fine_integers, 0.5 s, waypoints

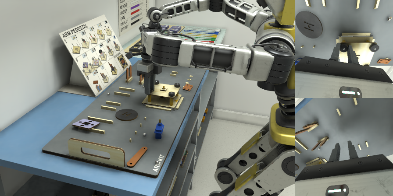R 553 -218 103, 0 0 -100, -23 -97 0, 25. L 473 63 78, 0 0 -100, -20 -98 0, 24. Base. Camera 97 1110 588, 31 -84 -44, -94 -35 1
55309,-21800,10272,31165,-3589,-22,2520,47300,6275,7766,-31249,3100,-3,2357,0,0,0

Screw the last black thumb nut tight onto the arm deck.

55326,-21816,10267,31166,-3591,-19,2520,47297,6282,7776,-29532,10678,-9,3857,-5,0,-2
